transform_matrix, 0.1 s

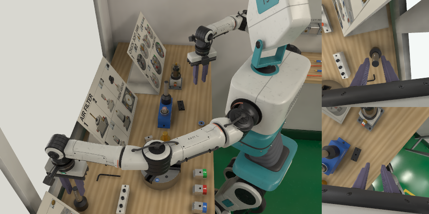R 383 -98 143, 0 0 -100, -52 -86 0, 35. L 436 672 115, 0 0 -100, 89 46 0, 36. Base. Camera -162 948 1105, 43 -57 -70, -81 -59 -1
right matrix: 0.856 -0.516 -0.003 0.383 -0.516 -0.856 -0.003 -0.098 -0.001 0.004 -1.000 0.143; gripper: 0.035
left matrix: -0.460 0.888 -0.002 0.436 0.888 0.460 -0.003 0.672 -0.002 -0.003 -1.000 0.115; gripper: 0.036
base: 0.000 0.000 0.000

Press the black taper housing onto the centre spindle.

right matrix: 0.856 -0.516 -0.003 0.383 -0.516 -0.856 -0.004 -0.098 0.000 0.004 -1.000 0.143
left matrix: -0.460 0.888 0.001 0.436 0.888 0.460 -0.002 0.673 -0.002 0.000 -1.000 0.096
